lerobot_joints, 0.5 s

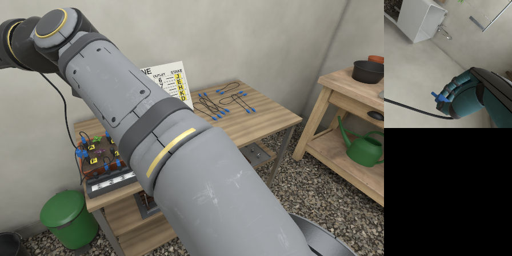R joints -12 -13 6 92 60 32 -143, 486 224 1427, 98 14 -14, -14 99 0, 8, tips 13 29 104, 18 49 105, 3 50 105. Torso joints 591. Base. Camera 31 66 1544, 71 -32 -63, -40 -91 0
{"j1.pos": -12.2, "j2.pos": -12.6, "j3.pos": 5.7, "j4.pos": 91.8, "j5.pos": 60.2, "j6.pos": 32.4, "j7.pos": -142.7, "grip.pos": 10, "thumb_x.pos": 12.8, "thumb_y.pos": 28.7, "thumb_z.pos": 103.9, "index_x.pos": 18.1, "index_y.pos": 48.9, "index_z.pos": 104.9, "middle_x.pos": 3.0, "middle_y.pos": 49.7, "middle_z.pos": 104.5, "t1.pos": 591.4, "forward.pos": 0.0, "left.pos": 0.0, "turn_left.pos": 0.0}

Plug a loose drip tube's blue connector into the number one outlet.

{"j1.pos": -17.6, "j2.pos": -21.0, "j3.pos": -2.4, "j4.pos": 113.9, "j5.pos": 78.6, "j6.pos": 30.0, "j7.pos": -166.1, "grip.pos": 0, "thumb_x.pos": 14.8, "thumb_y.pos": 43.3, "thumb_z.pos": 98.5, "index_x.pos": 17.0, "index_y.pos": 38.8, "index_z.pos": 101.1, "middle_x.pos": 3.4, "middle_y.pos": 44.1, "middle_z.pos": 102.0, "t1.pos": 591.5, "forward.pos": -0.3, "left.pos": 0.1, "turn_left.pos": 0.0}
